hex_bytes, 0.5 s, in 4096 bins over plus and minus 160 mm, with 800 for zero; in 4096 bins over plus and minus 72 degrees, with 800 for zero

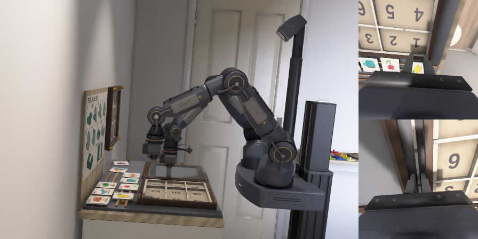R -13 466 1635, 0 100 0, 0 0 -100, 14. L -71 374 1372, 0 100 0, 4 0 -100, 24. Base. Camera 1332, 1 11 99, 100 -8 0

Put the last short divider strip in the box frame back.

8007FD80A7FD7F2801F4A800800800800800800C76800800800
